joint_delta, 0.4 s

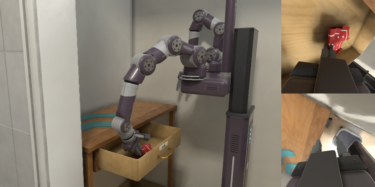R joints 4 -15 60 130 1 -12 49, 276 -205 940, 29 -3 -96, -79 -58 -22, 50. L joints 63 72 36 56 19 53 -81, 237 411 723, -1 -62 -79, 0 -79 62, 6. Torso joints 758. Base. Camera -324 1289 1203, 52 -83 -18, -85 -53 0

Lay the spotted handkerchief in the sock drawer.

R501512477514501497499500 L515572398499478522510516 T497
